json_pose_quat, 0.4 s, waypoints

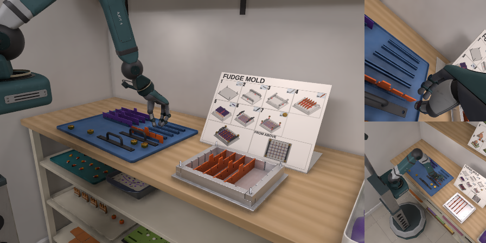R 487 -185 940, -11 -5 -99, 95 -30 -9, 13, tips 15 33 125, 24 61 125, 6 61 125. Base. Camera -267 -925 1309, 73 60 -33, 63 -77 0
{"arm": {"position": [0.487, -0.185, 0.940], "rotation": [0.014, -0.803, -0.592, 0.061], "gripper": 0.013, "thumb": [0.015, 0.033, 0.125], "index": [0.024, 0.061, 0.125], "middle": [0.006, 0.061, 0.125]}, "base": [0.000, 0.000, 0.000]}

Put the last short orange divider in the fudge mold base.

{"arm": {"position": [0.498, -0.108, 0.930], "rotation": [-0.001, -0.707, -0.700, 0.099]}}
